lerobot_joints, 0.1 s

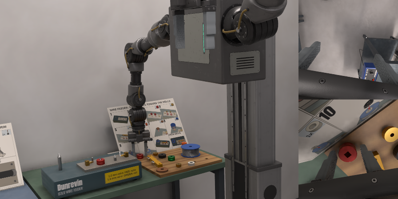R joints 15 78 -101 85 -4 -6 21, 105 -618 795, 0 1 -100, -95 31 0, 49. L joints -13 136 17 108 -72 42 127, 411 481 1386, 0 0 -100, 0 100 0, 110. Torso joints 935. Base. Camera 848 1226 1417, -40 -90 -17, -91 41 -5
{"right_j1.pos": 14.6, "right_j2.pos": 78.0, "right_j3.pos": -101.4, "right_j4.pos": 84.8, "right_j5.pos": -3.6, "right_j6.pos": -6.0, "right_j7.pos": 20.8, "right_grip.pos": 44, "left_j1.pos": -12.8, "left_j2.pos": 136.1, "left_j3.pos": 16.6, "left_j4.pos": 107.7, "left_j5.pos": -72.0, "left_j6.pos": 41.6, "left_j7.pos": 126.9, "left_grip.pos": 100, "t1.pos": 935.4, "forward.pos": 0.0, "left.pos": 0.0, "turn_left.pos": 0.0}

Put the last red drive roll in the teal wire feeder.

{"right_j1.pos": 15.4, "right_j2.pos": 77.4, "right_j3.pos": -102.6, "right_j4.pos": 84.0, "right_j5.pos": -3.1, "right_j6.pos": -5.9, "right_j7.pos": 21.1, "right_grip.pos": 44, "left_j1.pos": -12.8, "left_j2.pos": 136.1, "left_j3.pos": 16.6, "left_j4.pos": 107.7, "left_j5.pos": -72.1, "left_j6.pos": 41.6, "left_j7.pos": 126.9, "left_grip.pos": 100, "t1.pos": 935.0, "forward.pos": 0.0, "left.pos": -0.1, "turn_left.pos": 0.0}
